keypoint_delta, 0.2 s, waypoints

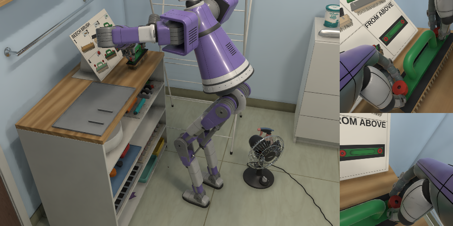R -203 1012 2105, -17 98 -7, -40 0 92, 20, tips 14 29 124, 23 63 125, 6 65 125, -10 40 61. L -256 1013 1951, 13 99 10, 63 0 -78, 19, tips 15 -30 124, 24 -66 126, 6 -63 124, -10 -40 61. Base. Camera 1081, -2 59 81, 100 3 0

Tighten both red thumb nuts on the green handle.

R499500499502500497503500508t500499500i500501500m501501500r500500503 L498499502504501495502501505t501500500i500499500m500498500r500500502 B500500500
